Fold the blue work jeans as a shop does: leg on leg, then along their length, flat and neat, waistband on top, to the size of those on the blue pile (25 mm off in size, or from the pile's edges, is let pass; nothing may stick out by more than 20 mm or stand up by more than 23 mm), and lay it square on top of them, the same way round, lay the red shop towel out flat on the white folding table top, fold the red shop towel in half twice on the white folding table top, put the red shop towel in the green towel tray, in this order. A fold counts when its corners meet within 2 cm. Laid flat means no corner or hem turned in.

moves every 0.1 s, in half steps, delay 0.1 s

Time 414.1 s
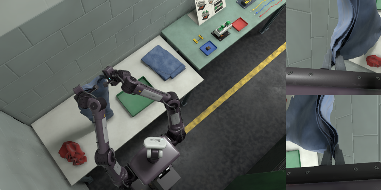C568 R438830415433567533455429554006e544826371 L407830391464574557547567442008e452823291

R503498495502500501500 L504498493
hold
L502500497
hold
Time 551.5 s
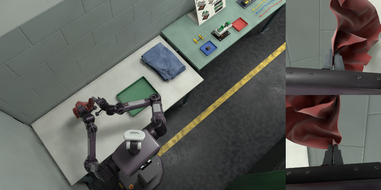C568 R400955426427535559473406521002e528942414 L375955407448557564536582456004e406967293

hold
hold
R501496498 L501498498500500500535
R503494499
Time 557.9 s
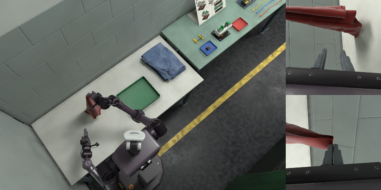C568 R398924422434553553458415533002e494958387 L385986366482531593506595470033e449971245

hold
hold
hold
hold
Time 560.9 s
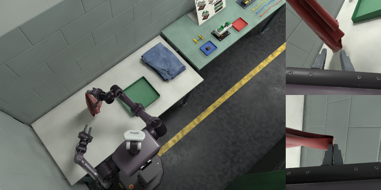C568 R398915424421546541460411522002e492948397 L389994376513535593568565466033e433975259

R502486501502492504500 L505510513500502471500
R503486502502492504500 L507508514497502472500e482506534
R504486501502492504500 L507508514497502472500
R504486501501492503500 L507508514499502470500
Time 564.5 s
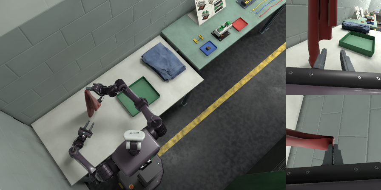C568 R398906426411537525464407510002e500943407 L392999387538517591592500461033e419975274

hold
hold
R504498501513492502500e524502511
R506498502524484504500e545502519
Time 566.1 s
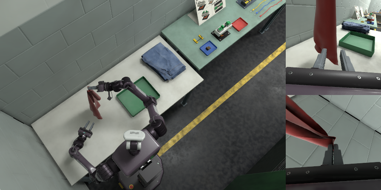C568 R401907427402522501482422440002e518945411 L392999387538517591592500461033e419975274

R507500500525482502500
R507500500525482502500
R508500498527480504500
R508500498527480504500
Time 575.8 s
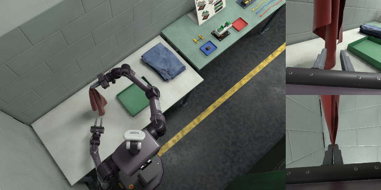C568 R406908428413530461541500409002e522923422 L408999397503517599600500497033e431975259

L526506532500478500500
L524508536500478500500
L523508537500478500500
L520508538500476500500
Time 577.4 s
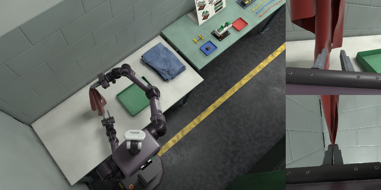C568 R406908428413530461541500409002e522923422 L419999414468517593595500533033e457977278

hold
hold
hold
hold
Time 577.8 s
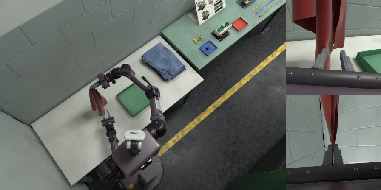C568 R406908428413530461541500409002e522923422 L419999414468517593595500533033e457977278

hold
hold
hold
hold
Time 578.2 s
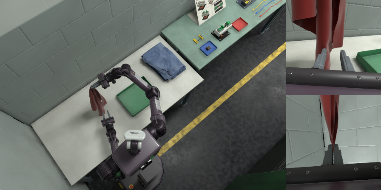C568 R406908428413530461541500409002e522923422 L419999414468517593595500533033e457977278

hold
hold
L502500508
L501504520
L502504526
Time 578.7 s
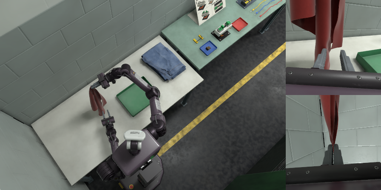C568 R406908428413530461541500409002e522923422 L419999416468517593595500533033e457977278

L503502524e485502529
L501502520500504500500
L493502514500508500500e465504515
L492500512500508500500
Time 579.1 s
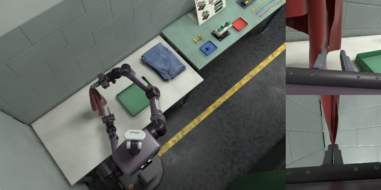C568 R406908428413530461541500409002e522923422 L419999422470517594595500531033e454978284

L493502510500510500500
L493500507500510500500
L493498503500510500500
L494496501500510500500
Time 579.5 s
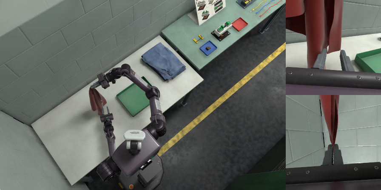C568 R406908428413530461541500409002e522923422 L417999424477517596597500523033e447978285

L493498500500510500500
L493498500500512500500
L493500500500512500500
L494500501501510498500
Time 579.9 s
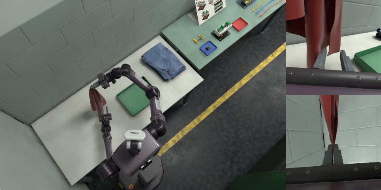C568 R406908428413530461541500409002e522923422 L415999425486517597599500515033e442978285

L496498502502510501500
L496500502500510500500
L496500502500512500500
L494500501500512500500
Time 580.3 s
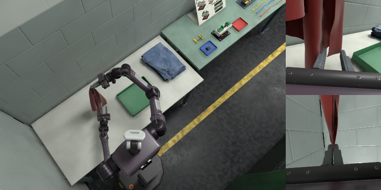C568 R406908428413530461541500409002e522923422 L415999426492517598600500508033e438978286

L496500502500510500500
hold
hold
hold
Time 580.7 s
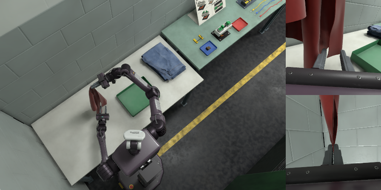C568 R406908428413530461541500409002e522923422 L414999427498517598600500502033e434978287

hold
hold
hold
hold
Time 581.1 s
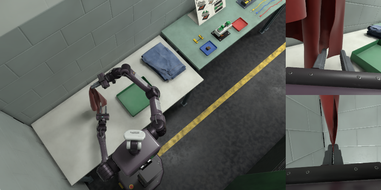C568 R406908428413530461541500409002e522923422 L414999427498517598600500502033e434978287

hold
hold
hold
hold
hold
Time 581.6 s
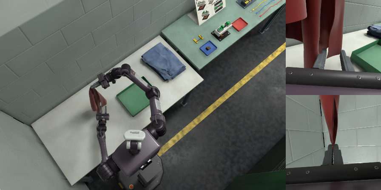C568 R406908428413530461541500409002e522923422 L414999427498517598600500502033e434978287

hold
hold
L497498501500506500500
L496498502500512500500
L496500502500514500500
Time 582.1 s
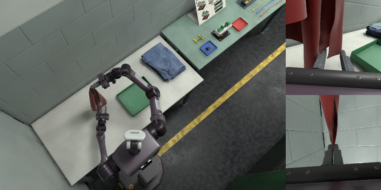C568 R406908428413530461541500409002e522923422 L414999428502517599600500498033e431977288

L498502503500514500500
L501500506500516500500
L504500505500518500500
L504500505500518500500
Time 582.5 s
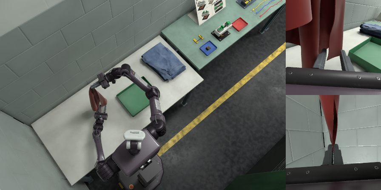C568 R406908428413530461541500409002e522923422 L414999429514517598599500486033e425975292

L503500507500518500500
L503500507500514500500
L502498504500510500500
L503498502500510500497
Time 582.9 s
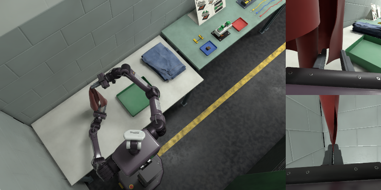C568 R406908428413530461541500409002e522923422 L414999431524517596597500476033e420973296

L503498502500510500500
hold
L501498498500502500509
hold
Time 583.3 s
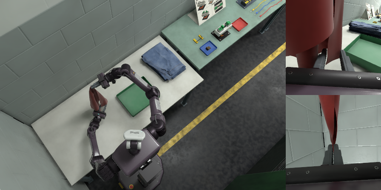C568 R406908428413530461541500409002e522923422 L415999432529517594596500471030e417971299

hold
hold
hold
hold
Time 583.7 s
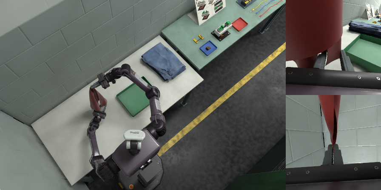C568 R406908428413530461541500409002e522923422 L415999432529517594596500471032e417971300

hold
hold
hold
L501498496
L502498494
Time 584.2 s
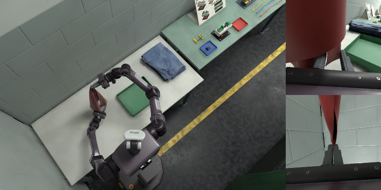C568 R406908428413530461541500409002e522923422 L414999432529517594596500471032e417971300

hold
hold
L501496498
hold
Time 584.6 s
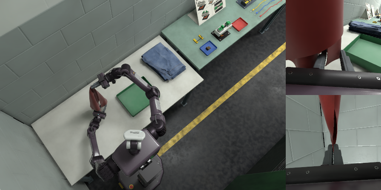C568 R406908428413530461541500409002e522923422 L415999432529517594596500471032e417971299

hold
hold
hold
hold
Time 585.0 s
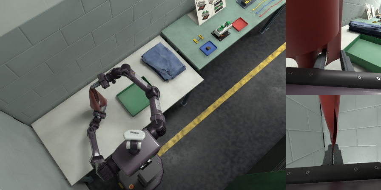C568 R406908428413530461541500409002e522923422 L415999432529517594596500471032e417971299

hold
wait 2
L502498497500500500490
L503498495500500500490
L506496495500500500490
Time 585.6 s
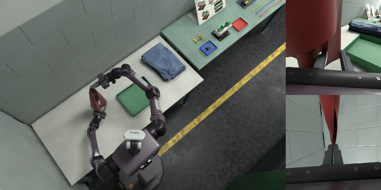C568 R406908428413530461541500409002e522923422 L415999432529517594596500471032e417971299

hold
L503500495501500498483
L505502496501500498478
L505500496
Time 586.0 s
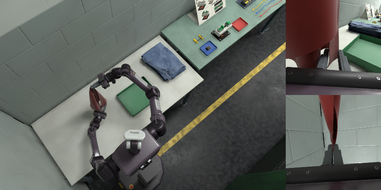C568 R406908428413530461541500409002e522923422 L416999431529517594596500471022e418971299

L505498496
L503498495
hold
hold
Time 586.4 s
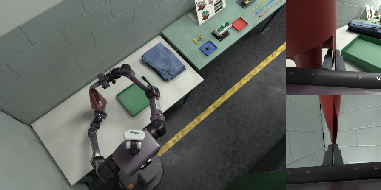C568 R406908428413530461541500409002e522923422 L417999431529517594596500471002e418972298

hold
hold
hold
hold
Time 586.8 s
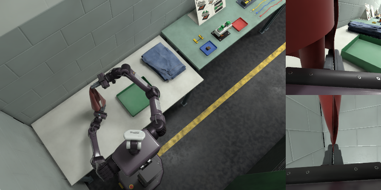C568 R406908428413530461541500409002e522923422 L417999431529517594596500471002e418972298

hold
hold
hold
hold
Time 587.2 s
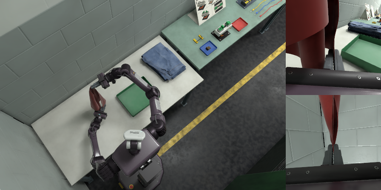C568 R406908428413530461541500409002e522923422 L417999431529517594596500471002e418972298

hold
hold
hold
hold
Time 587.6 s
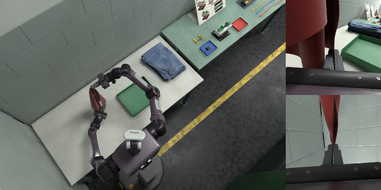C568 R406908428413530461541500409002e522923422 L417999431529517594596500471002e418972298

hold
hold
hold
hold
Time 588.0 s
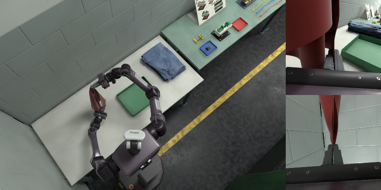C568 R406908428413530461541500409002e522923422 L417999431529517594596500471002e418972298

hold
hold
hold
R501498496492506504500 L499492480497494501500
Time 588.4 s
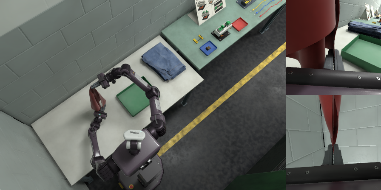C568 R406908428413530461541500409002e522923422 L417999431529517594596500471002e418972298

R499498497483514510500 L497488462494490501500
R502496497481516514500 L495486451494488498500
R502496497481516514500 L492486451494488498500
R498498499481516514500 L493488454494490498500
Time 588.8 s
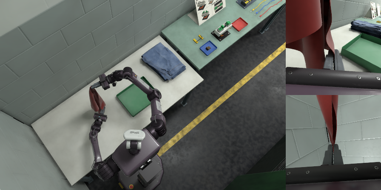C568 R406907428408520467532492406002e525930420 L416999423522521595597498478002e421975289

R496498502479516513500 L490488454494488498500
R498498503480516511500 L489490456496488499500
R501498503480518511500 L487490455496488499500
R503498499481518514500 L487484455494490498500
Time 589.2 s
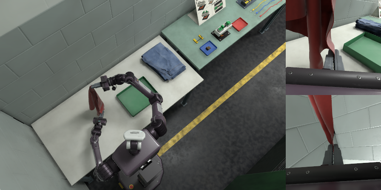C568 R406907430403507477522480405002e529940416 L413999414514526596599497486002e425977277

R504498501481516514500 L483480457493490500500
R506498502482518509500 L481480460491490506500
R507500504482520505500 L476482460488490514500
R510500507483520503500 L474480460489492517500
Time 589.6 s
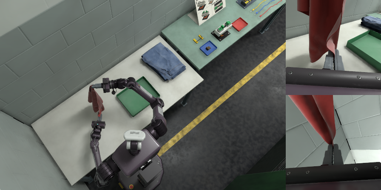C568 R407907430401496490510467406002e532950409 L410999404506532594600499494002e427976267

R512500508486518503500 L471478461489492517500
R510500507486518503500 L473476462487492515500
R510500507483520503500 L471474464487492515500
R510500507483520503500 L469470464489492517500
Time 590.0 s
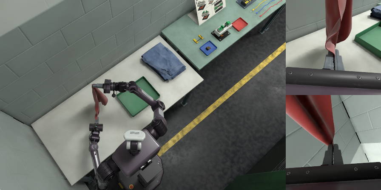C568 R409908433400494505498456410002e534955405 L403999396496541591599511500002e426974259

R510500507483520503500 L469470464488492518500
R512500508483520503500 L466472468488492518500
R513500509485520504500 L465472469487492515500
R512502511486518503500 L466470472487492515500
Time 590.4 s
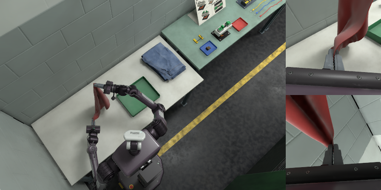C568 R411908435402494521486445418002e535959400 L396994389484549586597524504002e423972254

R512504511484518502500 L468468476488492518500
R515508510479520503500 L466464479488496521500
R515514513476522503500 L465462481488502521500
R517516514476522500500 L464460485488504521500
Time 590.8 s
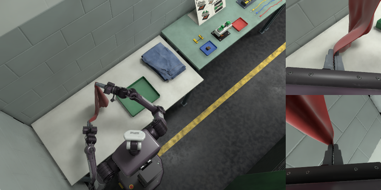C568 R414910438407496536476433430002e535963396 L388987384474554580592538504002e418970252

R517518514476522500500 L463460490488502521500
R519516515476522500500 L462460491487502523500
R517518514476522500500e482514480 L463458494489504524500
R517518514474522502500 L463458494490504522500
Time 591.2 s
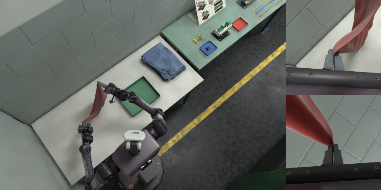C568 R418914442414504551466422448002e533966392 L379978382466556576585553498002e411967253

R517518514476522503500 L463460494488504521500
R517518514477522501500 L463458494487504523500
R517520514476522500500 L460456495487502523500
R517520514476522500500 L463460497488502521500
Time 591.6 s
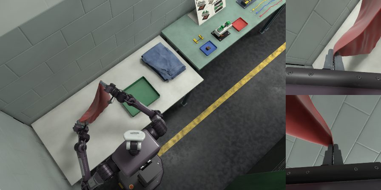C568 R421919445424514563460413470002e530968389 L370969381459556572574566490002e404964257

R513524513476522500500 L466466501488504521500
R509528511476518500500 L468468505489506519500
R509528508477514501500 L472470510490508515500
R508528510477512501500 L474470516491508513500
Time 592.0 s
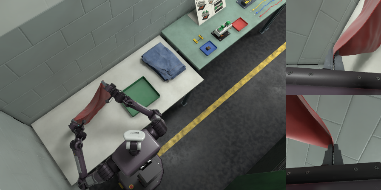C568 R423925448433526570457410493002e528967390 L362962381453556568563575481002e398962263

R507530514477510501500 L477470520491508513500
R507532514477510501500 L477472520488508514500
R508534510477512501500 L475474519488508514500
R508532510478512500500 L473474518491508513500
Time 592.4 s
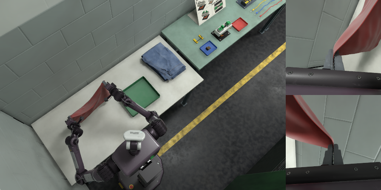C568 R424933452440539569459410515002e523969387 L355955387451557566553580470002e392959274

R508532510478512500500 L474474516491508513500
R508532510477512501500 L474474516489508512500
R508532510477510501500 L474474516489508512500
R506530509477510501500 L474472516490508515500
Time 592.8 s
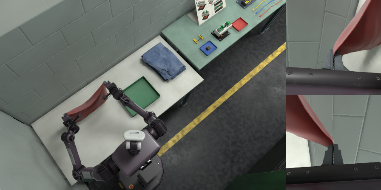C568 R425941454445551566461414534002e517970384 L349950391450557565543581461002e388954281

R507526507478510500500 L475474515491506513500
R507516504487508501500 L487484508494504508500
hold
R504498498500500500500
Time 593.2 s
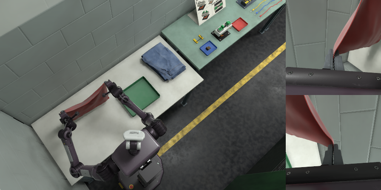C568 R426945456448557564464418544002e515970383 L345947393448557564536582456002e385951284

L505496496
hold
hold
hold
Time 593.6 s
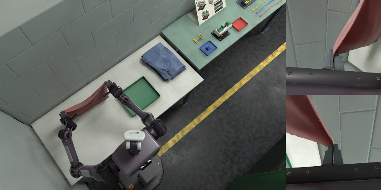C568 R426944456448557564464418544002e514970382 L345947393448557564536582456002e385951283

hold
hold
hold
hold
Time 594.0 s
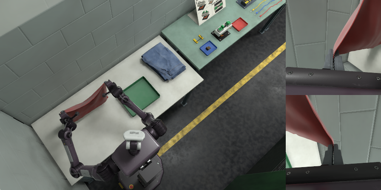C568 R426944456448557564464418544002e514970382 L345947393448557564536582456002e385951283

hold
hold
hold
hold
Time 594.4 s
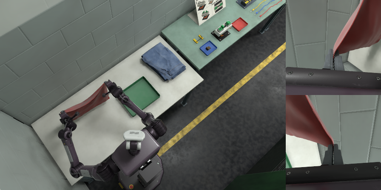C568 R426944456448557564464418544002e514970382 L345947393448557564536582456002e385951283

hold
hold
hold
hold
